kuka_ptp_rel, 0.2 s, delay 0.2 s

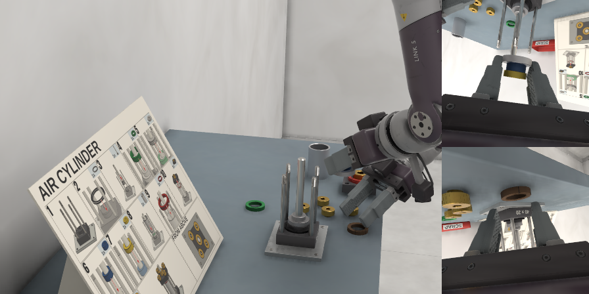R joints 14 59 57 78 -59 -62 -15, 394 -99 35, 49 66 -57, -80 60 0, 45. L joints -7 23 57 115 -26 -68 -8, 394 57 195, 66 -49 -57, 60 80 0, 37. Torso joints 882. Base. Camera 173 1162 633, 34 -87 -35, -93 -37 1

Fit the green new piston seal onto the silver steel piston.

R: PTP_REL {A1 -0.81, A2 -2.64, A3 -4.11, A4 0.27, A5 -0.85, A6 3.11, A7 6.73}
L: GRIP(0.0)
